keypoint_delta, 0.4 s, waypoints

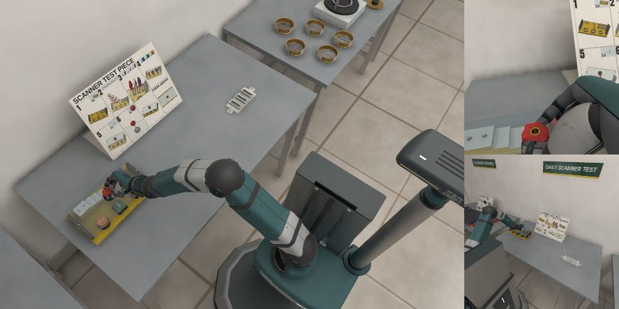R -395 1207 585, -64 72 -27, -41 -2 91, 11, tips 16 31 123, 14 68 126, 7 45 63. Base. Camera 1301, 4 85 53, 100 -5 0

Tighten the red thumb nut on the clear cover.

R501501502502498495498498505t500495500i502505500m500500500 B500500501
